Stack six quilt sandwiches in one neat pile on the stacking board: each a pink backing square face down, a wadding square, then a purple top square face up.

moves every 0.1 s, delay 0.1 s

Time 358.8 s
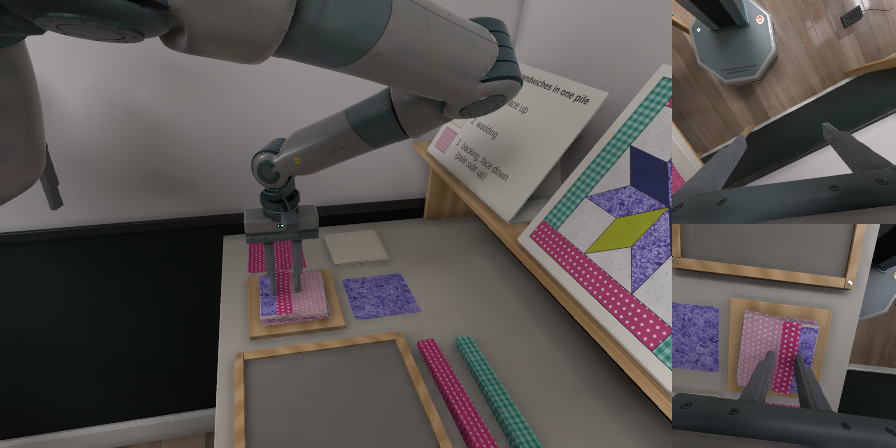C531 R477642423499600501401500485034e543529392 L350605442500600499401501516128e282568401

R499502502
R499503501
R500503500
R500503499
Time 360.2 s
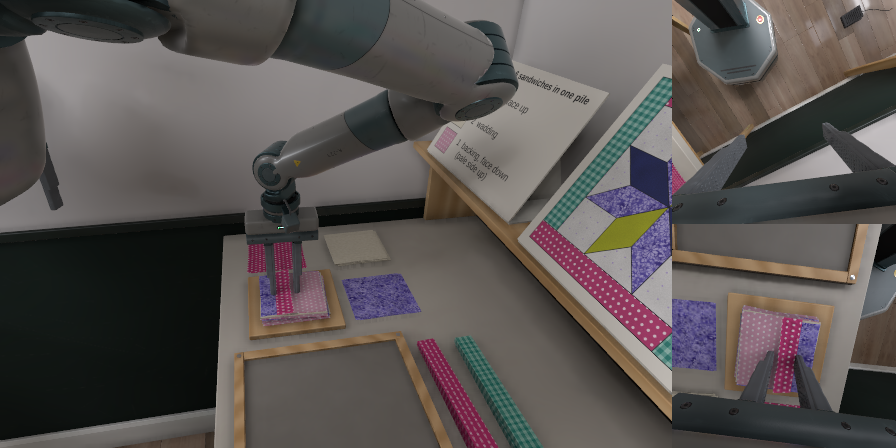C531 R477644424498600501401498485034e542530393 L350605442500600499401501516128e282568401

hold
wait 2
R499499499
R498498499500500500494
R497498499
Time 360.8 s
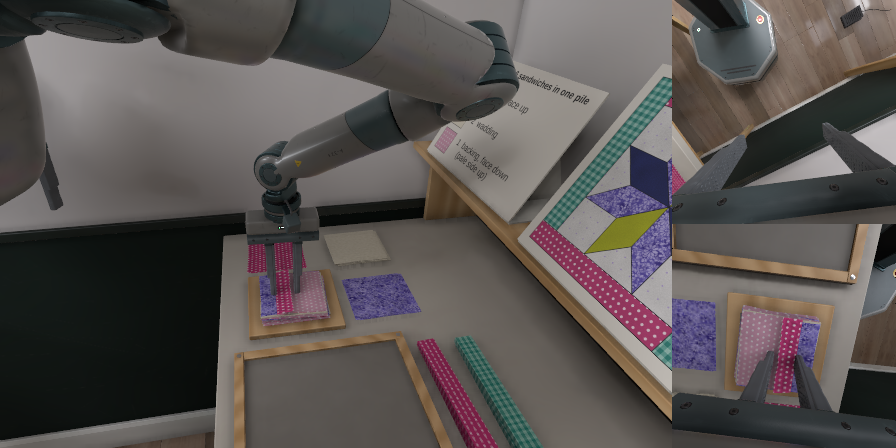C531 R476644424498600501401498486032e542530393 L349605442500600499401501516128e282568401

R496499499500500500490
R497499499500500500497
R497499498500500500504
R497497499
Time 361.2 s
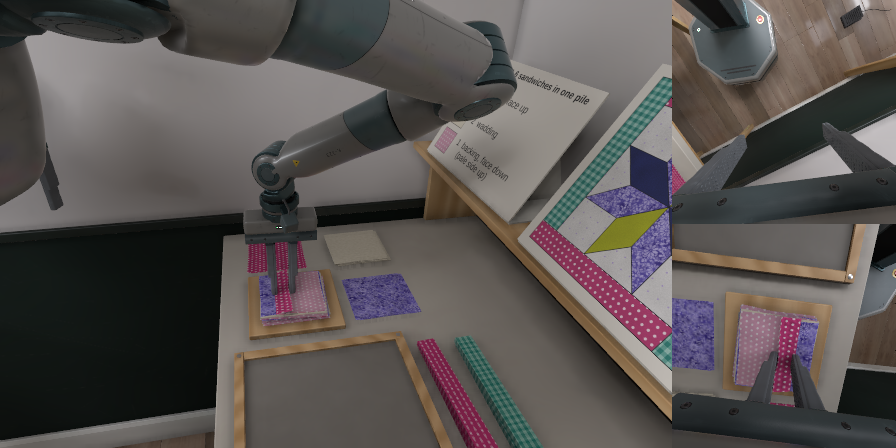C531 R476643424498600501401498486026e542530393 L349605442500600499401501516128e282568401

R497496499
R496493499
R495492498
R492491498
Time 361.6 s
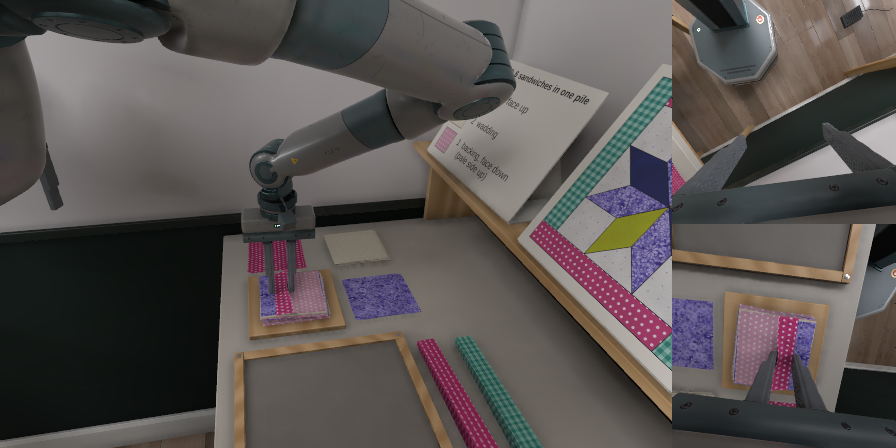C531 R474642424498600501401498486026e541530393 L350605442500600499401501516128e282568401

R491491498
R488491498
R485492497e493498511
R482495497
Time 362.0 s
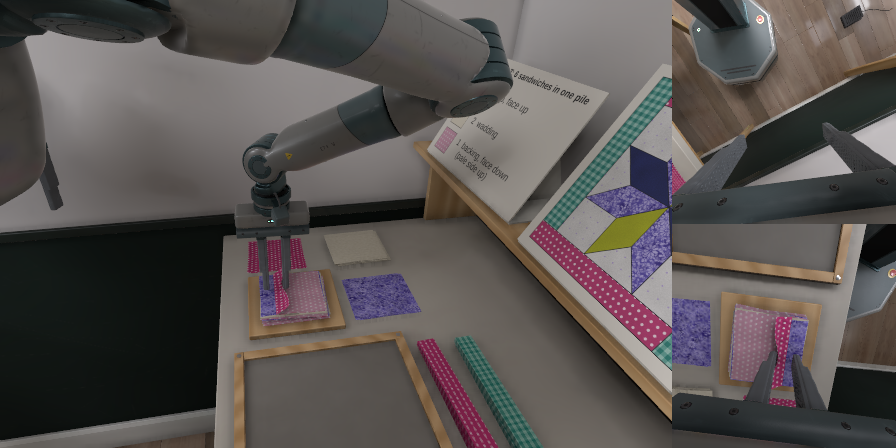C531 R471639423498600501401498486026e540530395 L350605442500600499401501516128e282568401

R481498497
R481501497
R483504496
R488504497
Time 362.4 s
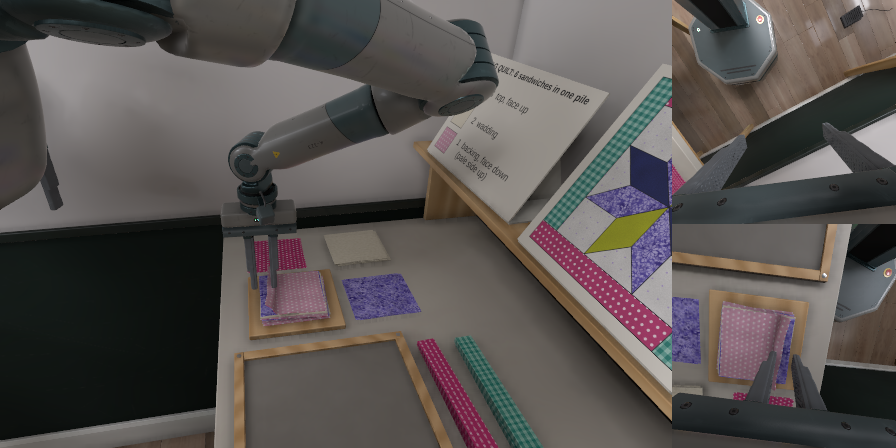C531 R465640422498600501401498486026e537531399 L349605442500600499401501516128e282568402

hold
hold
R499500499
hold
hold
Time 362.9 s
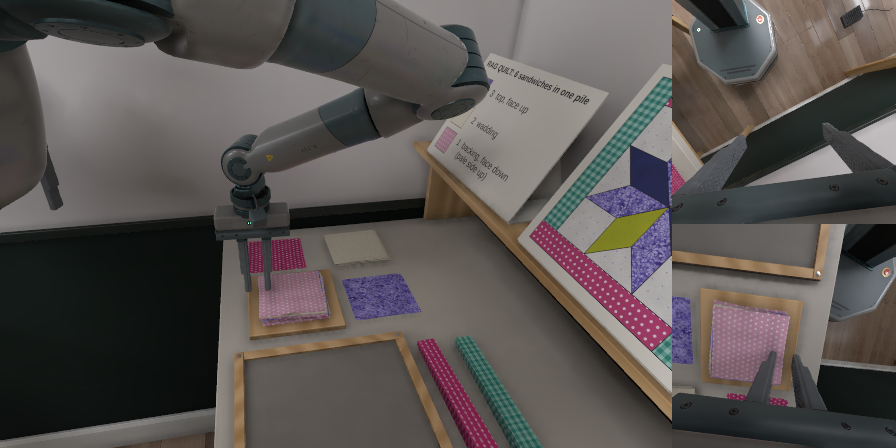C531 R463640422498600501401498485026e536532399 L349605442500600499401501516128e282568402

R504496503500504500508
R508492506500508500518
R512489510500513499500
R514488512500515499508
R516488514499517499500
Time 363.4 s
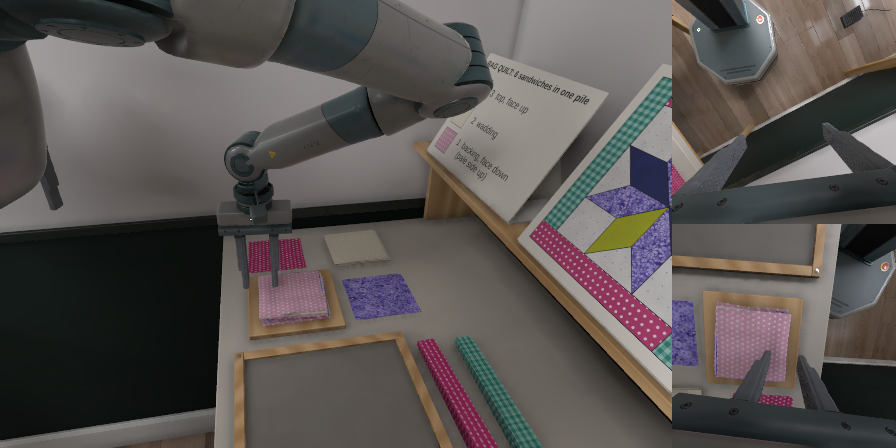C531 R466638424498600501400498494052e537531398 L349605442500600499401501516128e282568402

R517489515499518499500
R519492517500519499500
R520495518500520500500
R521498520500521500500
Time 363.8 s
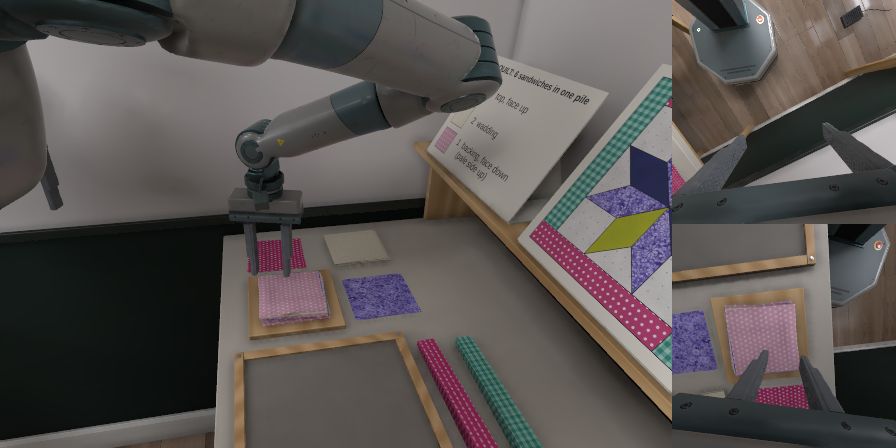C531 R471635429500600500401500514052e540529397 L349605442500600499401501516128e282568402

R522499520500522500505
R524500521500523500500
R526501522500523500497
R527502523500524500500
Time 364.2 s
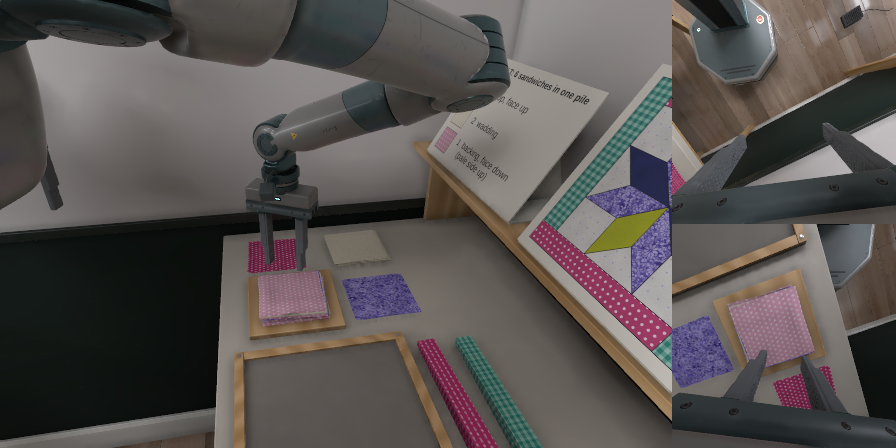C531 R478635436500600500407500537055e541528395 L350605442500600499401501516128e282568402

R528502524501524500500
R529501524501525499500
R530501524501525499500
R529501524500525499500
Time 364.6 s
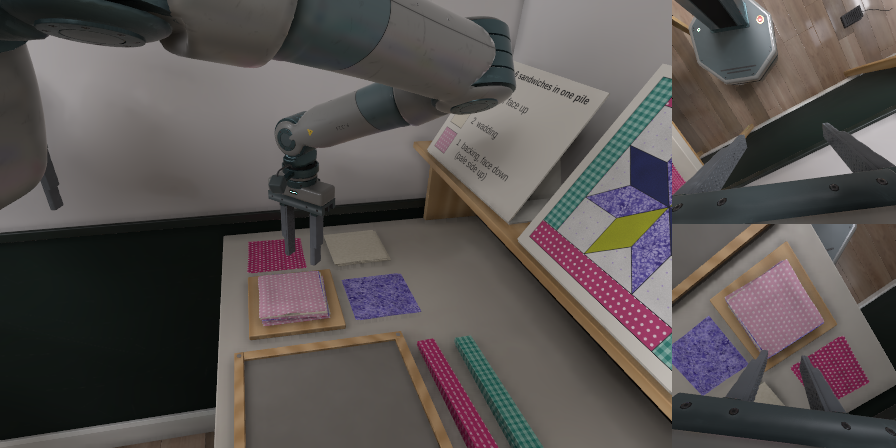C531 R487636444500600500420500560054e542529393 L350605442500600499401501516128e282568402

R529502524500524500500e498500502
R528503524500523500500
R529503523501523500500
R529503522501523500500
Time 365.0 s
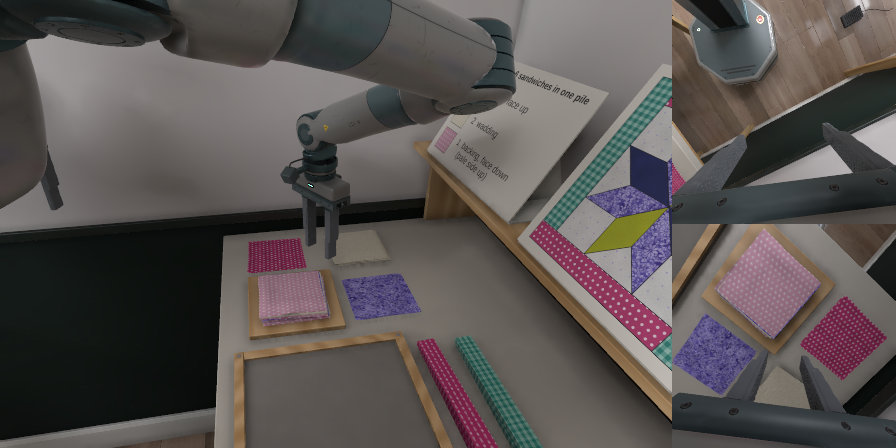C531 R496637452500600500439500579054e542529393 L350604442500600499401501516128e282568401

R530503521501522500500
R532505521500523500500
R534509520500523499500
R533513518500521499500
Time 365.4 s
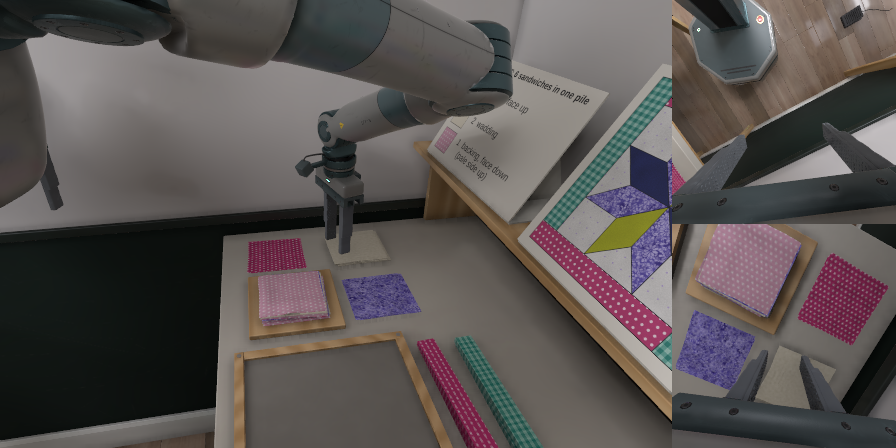C531 R505639459500600500460500592054e541530394 L350604442500600499401501516128e282568401

R529516516501518499500
R521520511501513500500
R513522506501508500500
R507517502
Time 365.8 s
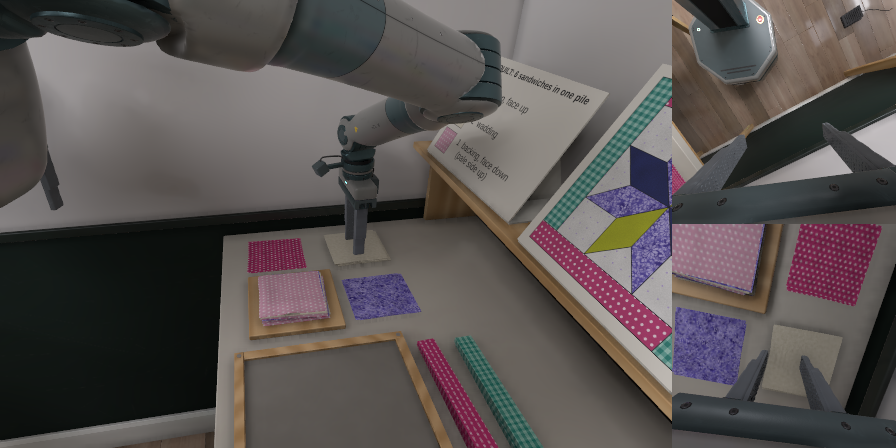C531 R514644464500600500478500598054e539534395 L350605442500600499401501516128e282568401

hold
hold
hold
hold
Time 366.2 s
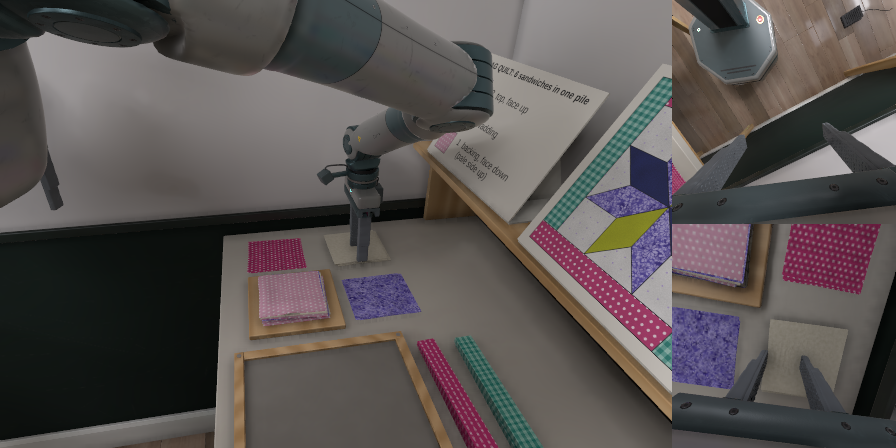C531 R515648465500600500480500598054e538536395 L350605442500600499401501516128e282568401

hold
hold
R499498500
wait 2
R499499500
hold
R499500501
R499500501
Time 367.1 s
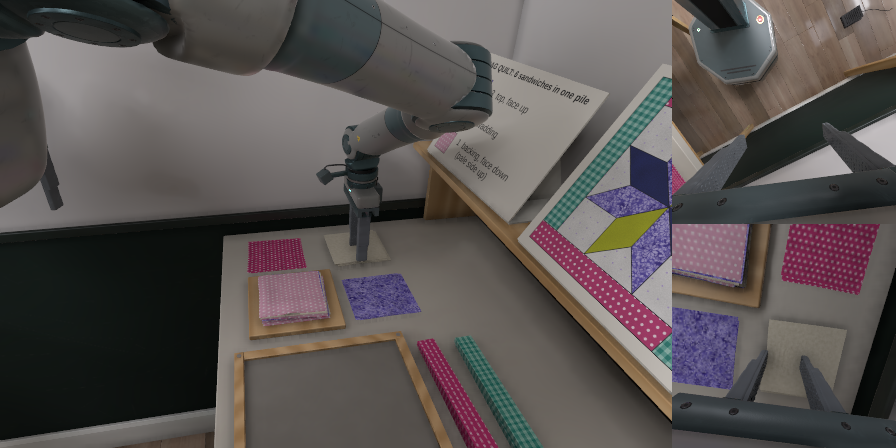C531 R515648465500600500480500598054e537536395 L350605442500600499401501516128e282568401

R500500501
R500500501
hold
hold
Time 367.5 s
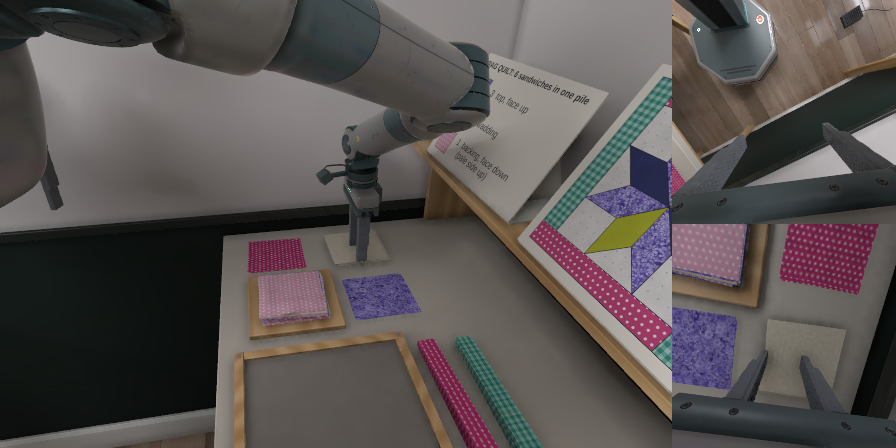C531 R515648466500600500480500598054e537536396 L350605442500600499401501516128e282568401

R500499499
hold
R500500498
hold
R500501499
hold
hold
R500499499
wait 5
R500499499500500500490
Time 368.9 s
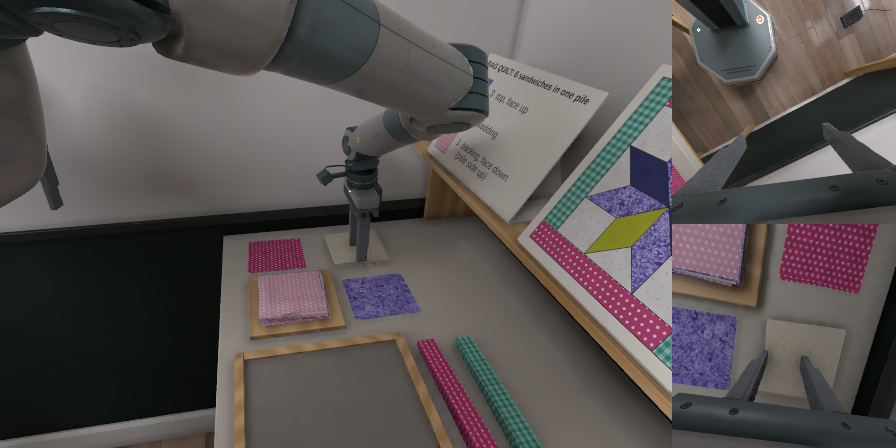C531 R515649466500600500480500598054e537536396 L350605442500600499401501516128e282568401

R500499499500500500490
hold
hold
R499499499500500499490
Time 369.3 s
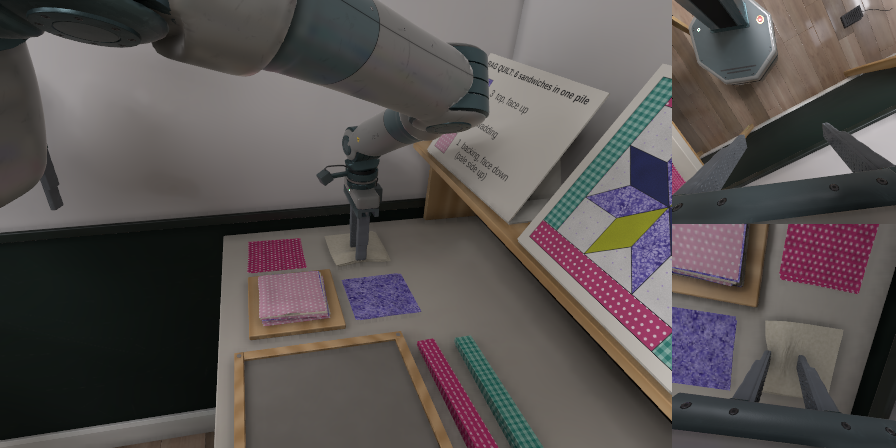C531 R515649466500600500480500598044e537536396 L350605442500600499401501516128e282568401

R499499499500500499490
hold
R500499499500500500504
hold
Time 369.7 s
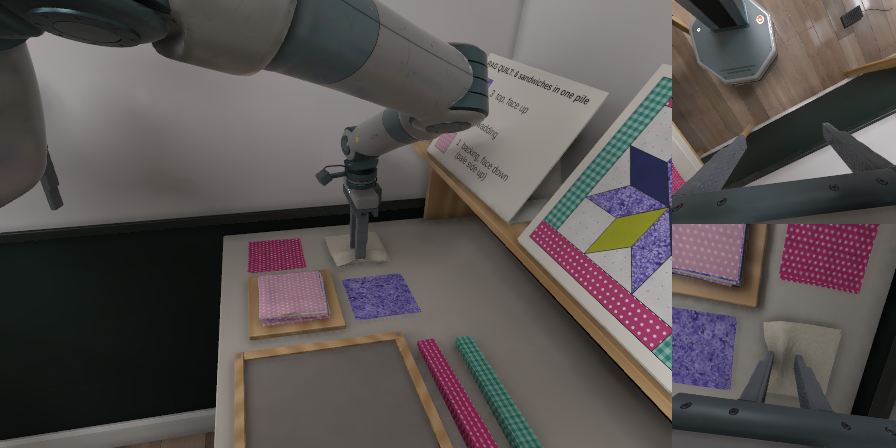C531 R515649466501600500480500598038e537536396 L350605442500600499401501516128e282568401

R500499500500500500490
hold
hold
hold
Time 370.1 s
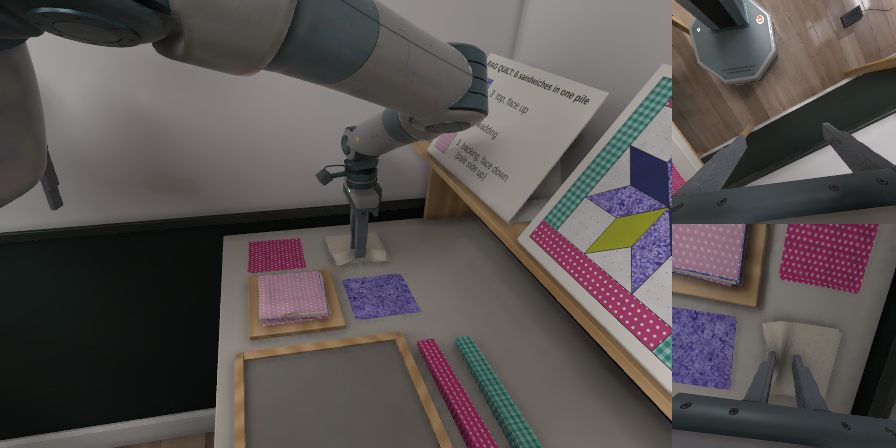C531 R515648466501600500480500598028e536536396 L350605442500600499401501516128e282568401

R500499499500500500490
R500499499500500500490
hold
hold
R499499499500500500491
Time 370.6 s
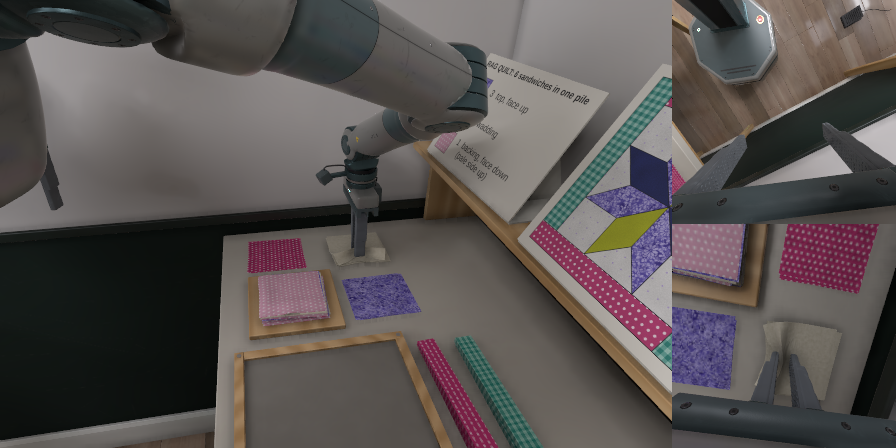C531 R515648466501600500480500598018e536536396 L350605442500600499401501516128e282568401

hold
hold
hold
R500499499500500500495
hold
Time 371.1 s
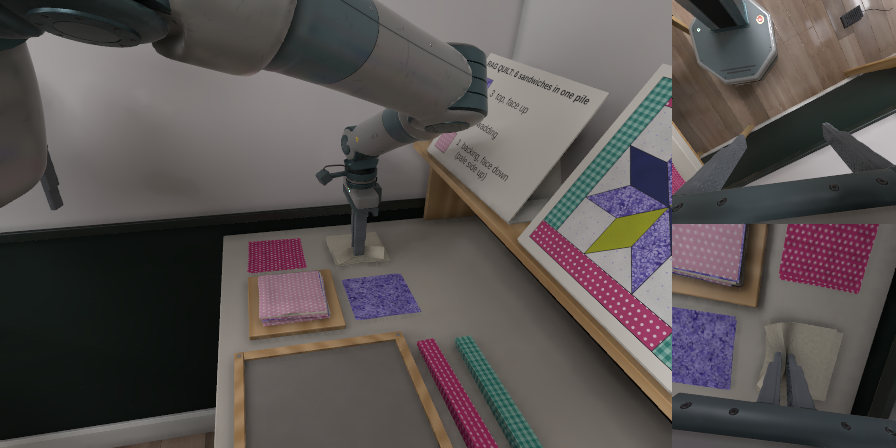C531 R515648466501600500480500598004e536536396 L350605442500600499401501516128e282568401

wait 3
R500498499500500500490
R499490500
R499479501
R499467503
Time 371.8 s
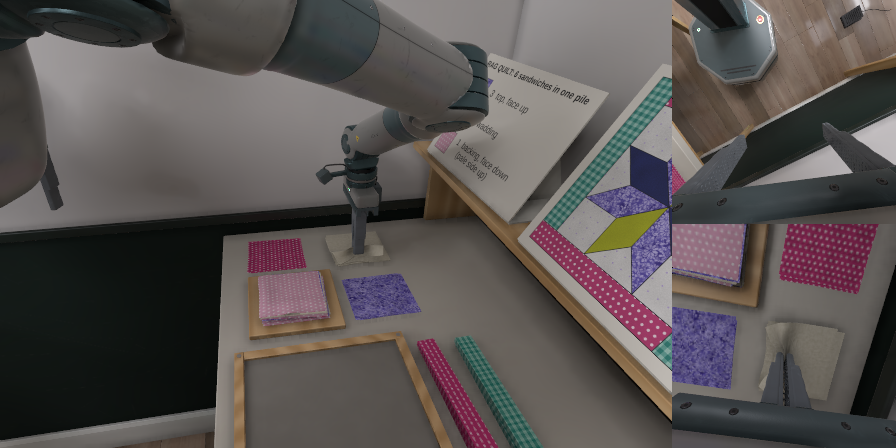C531 R515646466501600500480500598004e537535396 L350605442500600499401501516128e282568401

R499460504
R499455506500500500500
R499452507
R499452508
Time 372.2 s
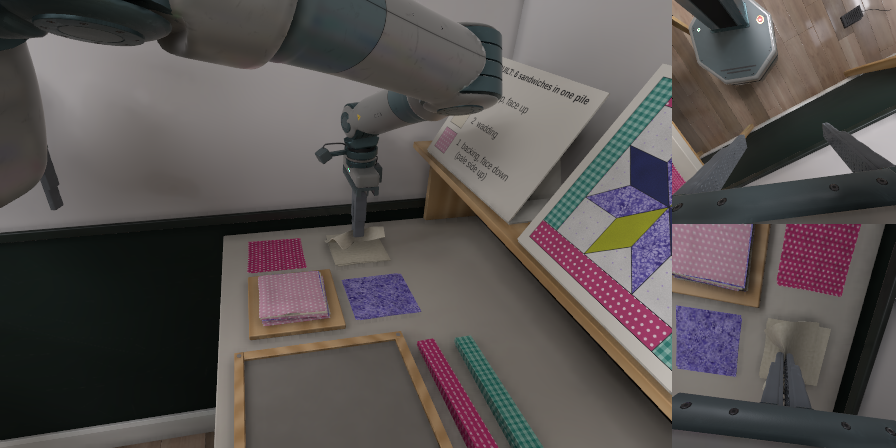C531 R514633468501600501480499598004e541528395 L350605442500600499401501516128e282568401

R498454509
R497458510
R497463510
R497475507
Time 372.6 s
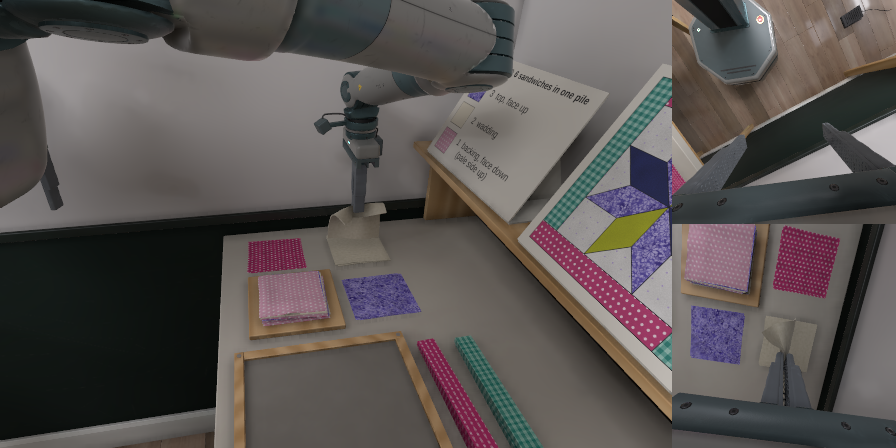C531 R514620471501600501480500598004e542522396 L350605442500600499401501516128e282568401

hold
hold
R500498499
hold
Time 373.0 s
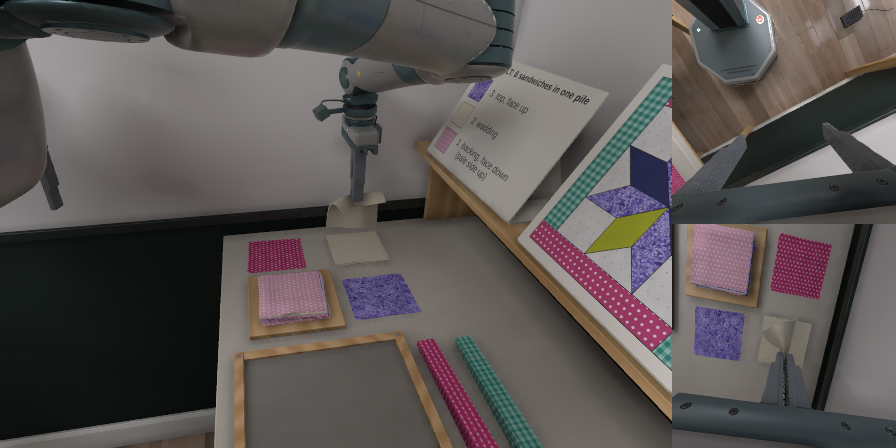C531 R513617472501600500480500598004e542520397 L350605442500600499401501516128e282568401

hold
hold
hold
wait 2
R493497492500501500500
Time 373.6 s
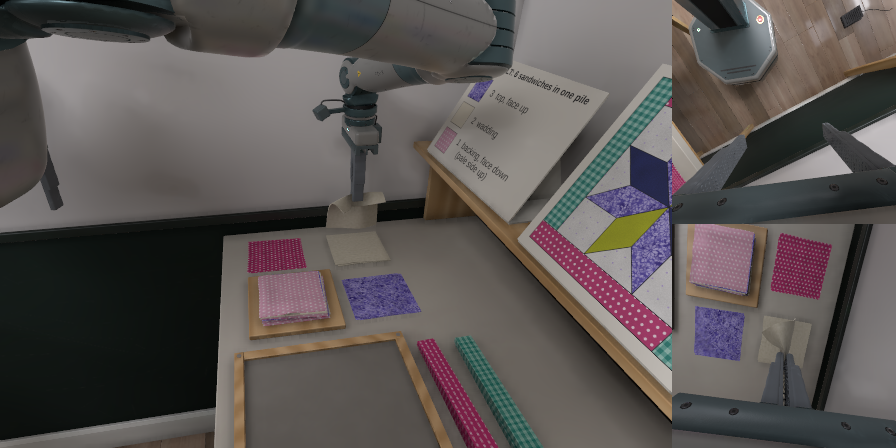C531 R513617472501600500480500598004e542520397 L350605442500600499401501516128e282568401

R486496484500503500500
R478496476500504500500
R473497472500505500500
R469498468500505500500
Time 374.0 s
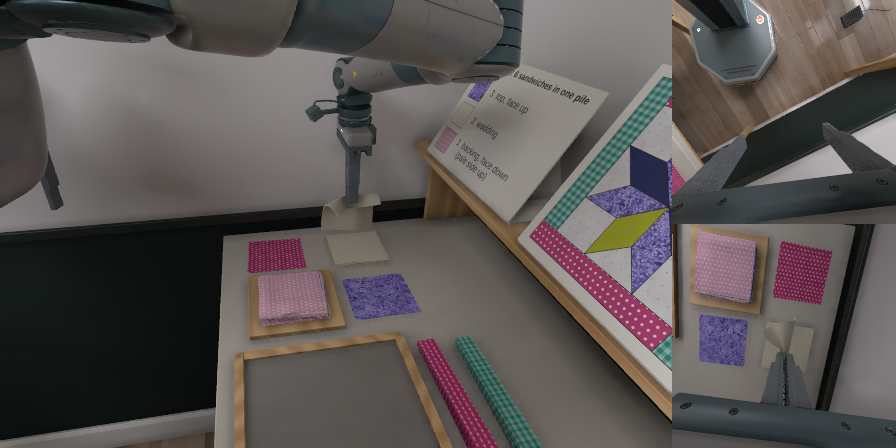C531 R508616467501600501484499599004e544520394 L350605442500600499401501516128e282568401

R467498466500506500500
R465497464500505501500e505499493
R463497463500504501500
R461497461
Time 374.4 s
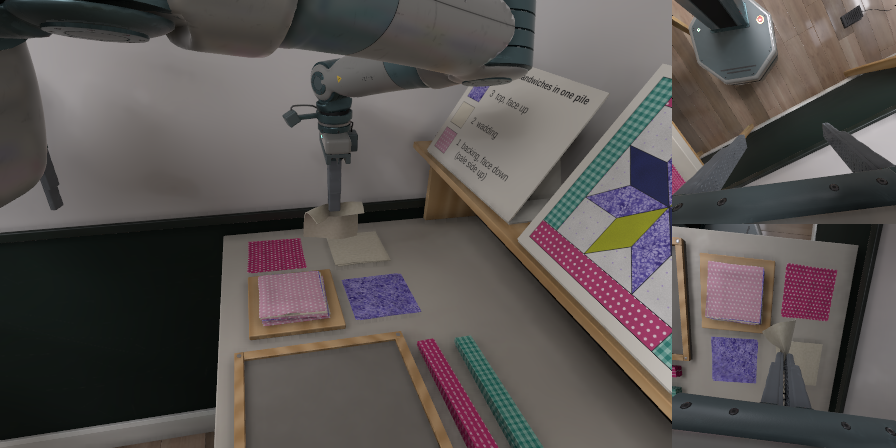C531 R498615456501600501489499599004e546520391 L350604442500600499401501516128e282568401

R459500459
R458502458
R459504459
R465507464
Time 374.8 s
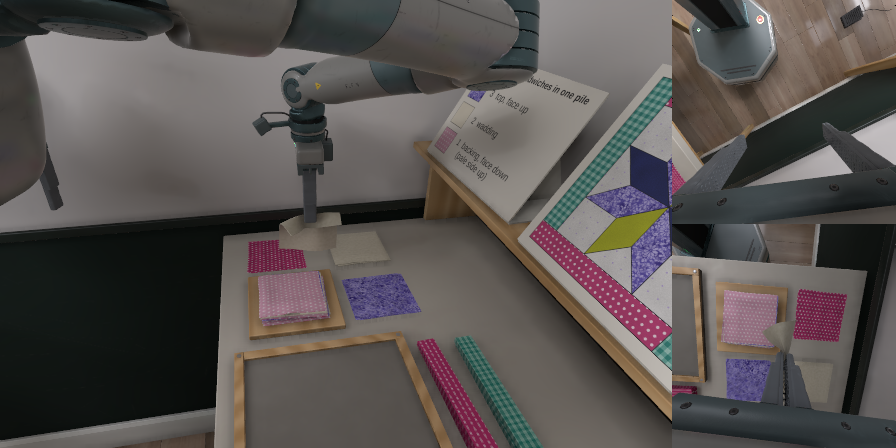C531 R485616444501600502490499599004e547522390 L350605442500600499401501516128e282568401

R474510471
R484517481
R492522488
R497522488
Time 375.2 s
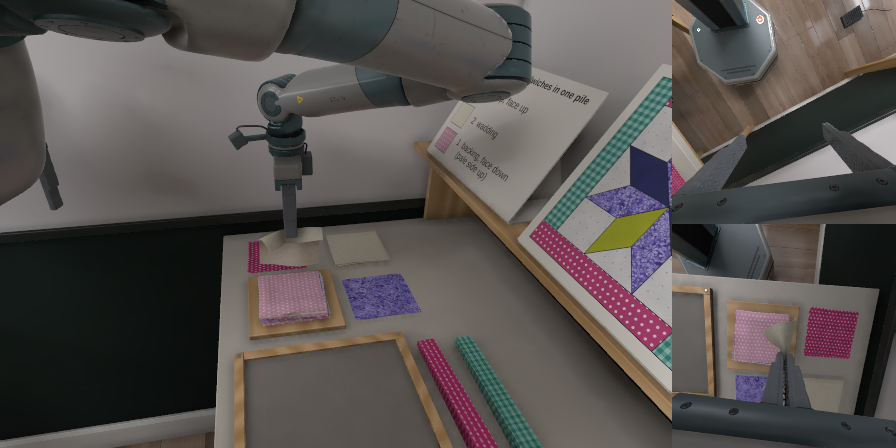C531 R478621436501600501490499599004e545526390 L349605442500600499401501516128e282568401

R501517485500501500500e501507496
R502514478
R502514472
R502515471498500500500
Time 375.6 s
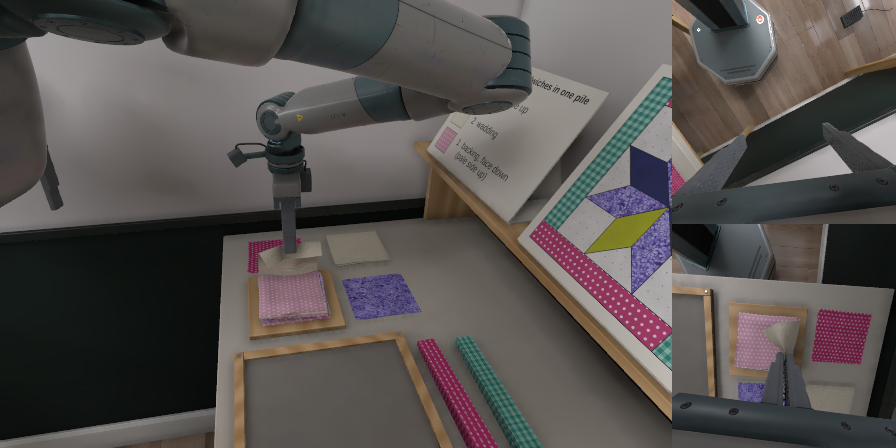C531 R479626431501600501490499600004e546528388 L350605442500600499401501516128e282568401

R502517473496500500500
R502520475494500500500
R502524476493500499500
R501525480494500499500
